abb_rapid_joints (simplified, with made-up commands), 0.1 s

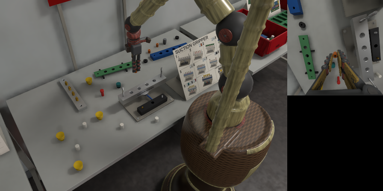R joints -4 18 28 94 -1 39 -65, 595 33 133, 1 -2 -100, -94 35 -1, 16. Torso joints 284. Base. Camera -210 732 1018, 50 -47 -72, -69 -72 -1
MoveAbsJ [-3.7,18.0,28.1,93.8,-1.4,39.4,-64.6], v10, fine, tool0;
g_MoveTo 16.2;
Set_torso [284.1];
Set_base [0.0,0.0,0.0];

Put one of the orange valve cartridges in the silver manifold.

MoveAbsJ [-8.4,14.1,28.7,97.7,-0.6,39.2,-64.9], v400, fine, tool0;
g_MoveTo 10.5;
Set_base [0.1,0.1,0.0];
